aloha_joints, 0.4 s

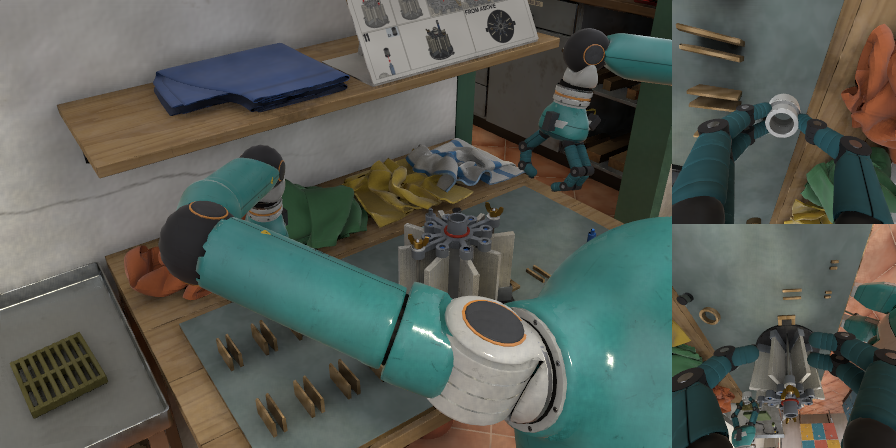R joints 107 92 -55 121 119 -88 -122, 413 -222 197, 0 25 -97, -100 0 0, 48, tips 0 -34 129, 12 32 130, -12 31 130. L joints 124 69 -99 89 -79 71 53, 606 246 83, 15 0 -99, 98 16 15, 25, tips 0 21 145, 12 -21 147, -12 -22 146. Torso joints 382. Base. Camera -257 574 753, 74 -41 -53, -51 -86 -6
[2.171, 1.207, -1.725, 1.549, -1.382, 1.246, 0.928, 0.20, 0.000, 0.021, 0.145, 0.012, -0.021, 0.147, -0.012, -0.022, 0.146, 1.859, 1.606, -0.959, 2.104, 2.074, -1.542, -2.123, 0.38, 0.000, -0.034, 0.129, 0.012, 0.032, 0.130, -0.012, 0.031, 0.130, 0.382, 0.000, 0.000, 0.000]

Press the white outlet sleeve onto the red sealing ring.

[2.301, 1.260, -1.707, 1.659, -1.342, 1.347, 0.983, 0.08, 0.000, -0.001, 0.136, 0.012, -0.002, 0.139, -0.012, -0.004, 0.140, 1.862, 1.606, -0.957, 2.104, 2.075, -1.545, -2.122, 0.39, 0.000, -0.034, 0.129, 0.012, 0.032, 0.131, -0.012, 0.031, 0.130, 0.381, 0.000, 0.000, 0.000]
